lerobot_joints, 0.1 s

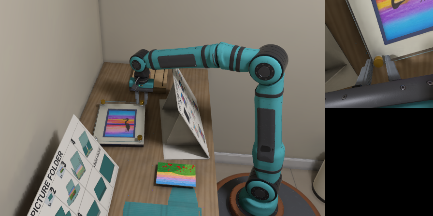R joints -22 7 103 0 70 66, 664 241 53, -1 0 -100, 70 72 -1, 29. Base. Camera -342 1015 1001, 59 -53 -61, -65 -76 4
{"j1.pos": -21.8, "j2.pos": 7.0, "j3.pos": 103.0, "j4.pos": -0.1, "j5.pos": 70.2, "j6.pos": 66.2, "grip.pos": 26, "forward.pos": 0.0, "left.pos": 0.0, "turn_left.pos": 0.0}

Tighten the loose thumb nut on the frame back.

{"j1.pos": -21.9, "j2.pos": 6.9, "j3.pos": 103.1, "j4.pos": -0.2, "j5.pos": 69.9, "j6.pos": 29.3, "grip.pos": 26, "forward.pos": 0.1, "left.pos": -0.2, "turn_left.pos": 0.0}
